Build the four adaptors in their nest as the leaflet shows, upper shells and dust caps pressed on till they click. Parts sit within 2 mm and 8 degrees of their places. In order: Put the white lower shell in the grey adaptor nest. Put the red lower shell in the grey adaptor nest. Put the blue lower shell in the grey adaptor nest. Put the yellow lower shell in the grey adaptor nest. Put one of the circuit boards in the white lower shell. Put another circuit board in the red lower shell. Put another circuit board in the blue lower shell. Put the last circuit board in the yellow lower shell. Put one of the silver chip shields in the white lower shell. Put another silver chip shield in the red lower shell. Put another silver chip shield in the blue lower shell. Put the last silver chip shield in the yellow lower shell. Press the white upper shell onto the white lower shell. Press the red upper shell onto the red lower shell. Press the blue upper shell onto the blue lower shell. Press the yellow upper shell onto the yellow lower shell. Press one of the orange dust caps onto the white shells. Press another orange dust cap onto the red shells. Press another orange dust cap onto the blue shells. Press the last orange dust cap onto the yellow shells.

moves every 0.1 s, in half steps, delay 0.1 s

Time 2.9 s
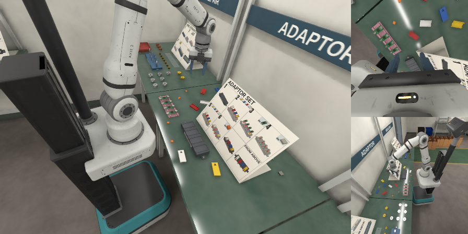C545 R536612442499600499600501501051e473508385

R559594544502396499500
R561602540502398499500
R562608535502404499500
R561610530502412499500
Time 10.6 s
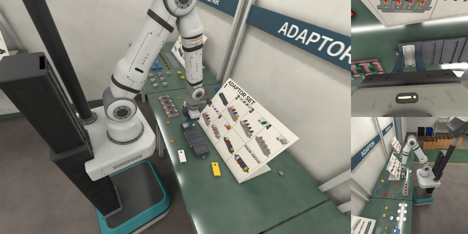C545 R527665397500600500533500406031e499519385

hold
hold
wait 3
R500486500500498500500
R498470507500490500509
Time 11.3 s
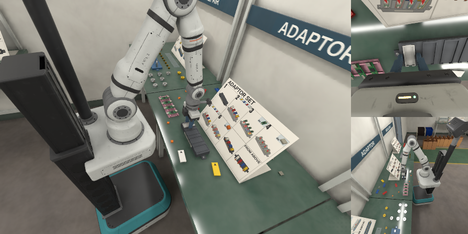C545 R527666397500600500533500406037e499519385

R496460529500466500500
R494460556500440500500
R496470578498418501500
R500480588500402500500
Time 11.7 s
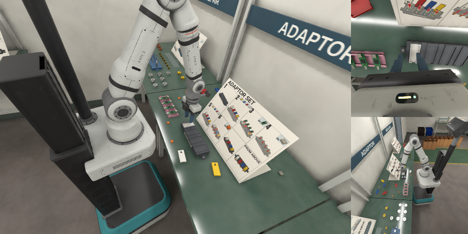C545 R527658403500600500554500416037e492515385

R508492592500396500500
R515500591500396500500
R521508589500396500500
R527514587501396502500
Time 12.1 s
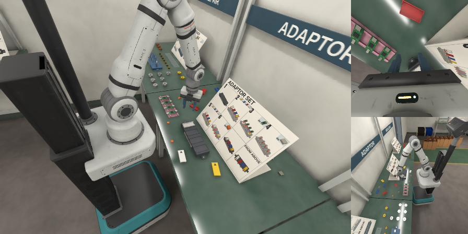C545 R529656422500600499597500474046e490517394

R531522583501400502500
R535530575500406500500
R531538560502424499500
R524542542502444499500
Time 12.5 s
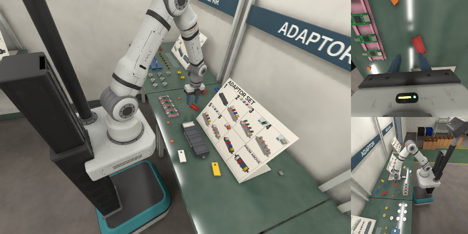C545 R536661441500600498586501551046e498527407

R516538523502468499500
R509532511502486499500
R503520503
R500510500
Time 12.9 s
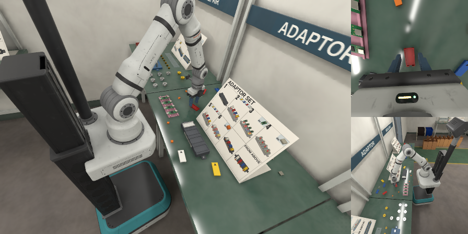C545 R539669446501600499573500568046e501531411

R499504498500500500500
hold
hold
hold
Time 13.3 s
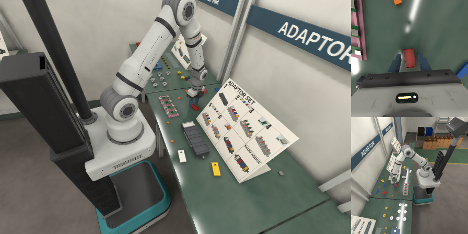C545 R539670446501600499573500568046e502532412

hold
R498504501
R497508500501500502495
R499508498
R499506498
hold
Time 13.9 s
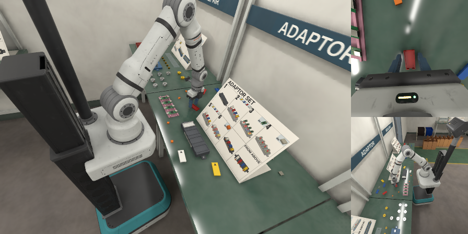C545 R539671446500600500573500568041e503533412

hold
R500500500500500500496
hold
R500500500500500500463
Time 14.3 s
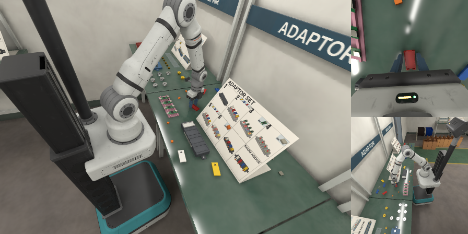C545 R538672446500600500573500568037e503533413

hold
hold
hold
hold
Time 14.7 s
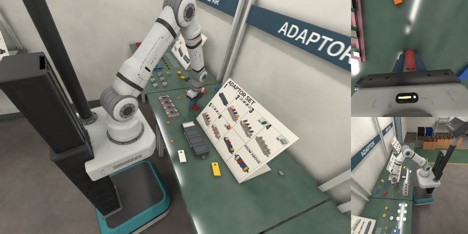C545 R538672446500600500573500568029e503533413

hold
R499486498
R495470494500506500500
R484454477500522500500
R473448457501540502500
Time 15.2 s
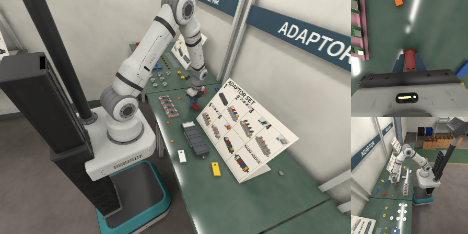C545 R538668445500600500576500566029e501531411

R464448434501564502500
R459456415501582504500
R463466404499592506500
R473474401499594506500
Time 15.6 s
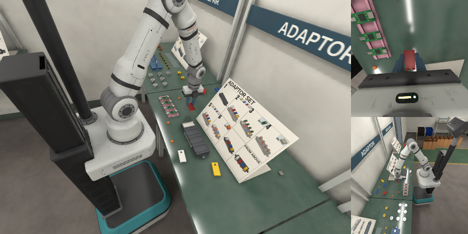C545 R530658430499600502598501522029e493520400

R486482400499596506500
R496488400499596506500
R507496398498596507500
R519502400498592507500
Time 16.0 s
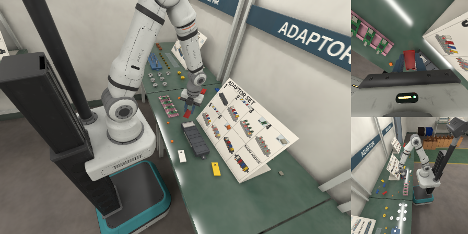C545 R527654408496600504588505453029e489514387

R528510408498584507500
R532516419497574505500
R529524438497558505500
R526528456497542503500
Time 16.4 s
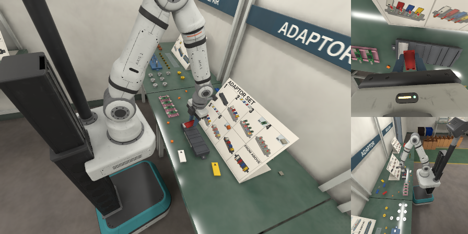C545 R532657390494600506547508412029e494514377

R517528476498524501500
R508524491
R503518497500502500500
R502510499
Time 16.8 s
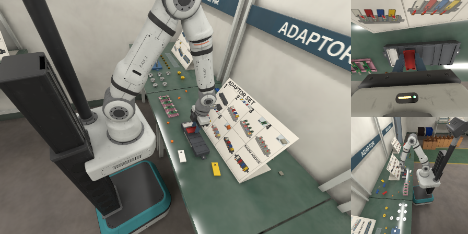C545 R535662385494600506533507406029e501518375

hold
hold
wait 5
R500504500
R500508500
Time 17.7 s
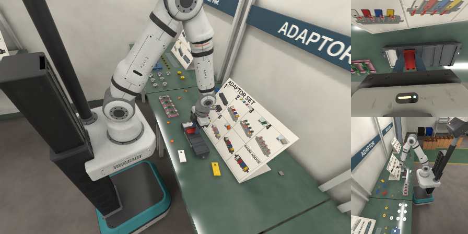C545 R535663385494600506533508406029e502519375

R500510500
R500506500
R502504499499500498500
R503502497
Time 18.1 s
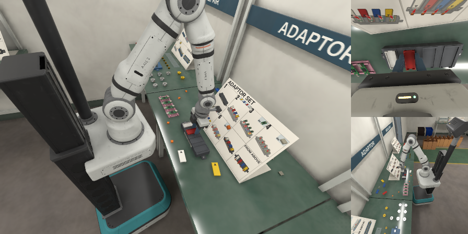C545 R535665385494600506533508406029e504520375

R503502497496500495500
R502500499495500494500
R502502499492500494500
R500502500492500494500
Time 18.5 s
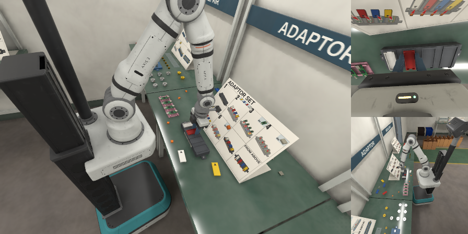C545 R536665385497600503533504406029e504520376

R500502500
R498502501499500498515
R498502501500500500508
hold
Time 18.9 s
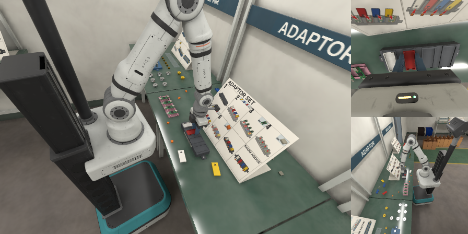C545 R536665385499600500533500406030e503519377

hold
hold
hold
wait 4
R500484503
